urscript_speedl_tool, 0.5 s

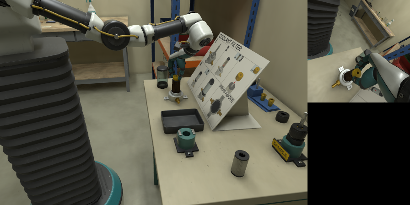R 94 374 850, 0 100 1, -62 -1 78, 23, tips 17 26 124, 23 64 125, 7 64 126, -10 43 56, -22 42 51. Base. Camera 491, -1 52 86, 100 2 0

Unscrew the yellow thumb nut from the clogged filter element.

speedl(in_tool([0.000, 0.000, -0.001, 0.00, -0.01, 0.29]), a=5)
rq_move(181)
set_thumb([-0.005, -0.083, 0.034])
set_index([0.006, 0.048, 0.016])
set_middle([0.003, 0.043, 0.018])
set_ring([0.000, 0.000, 0.000])
set_little([0.000, 0.000, 0.000])
set_base([0.000, 0.000, 0.000])
